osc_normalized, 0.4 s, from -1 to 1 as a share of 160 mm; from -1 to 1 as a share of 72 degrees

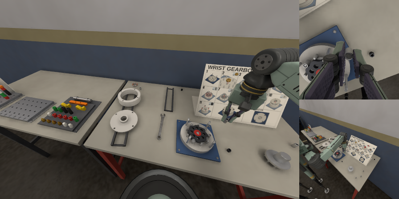R 578 -262 134, 0 -1 -100, -46 -89 1, 12. Base. Head 12 42. Camera 238 18 488, 73 15 -67, 21 -98 0

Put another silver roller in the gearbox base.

[0.001, 0.476, -0.032, -0.002, 0.001, 0.054, 0.99, 0.000, 0.000, 0.000, 0.000, 0.000]
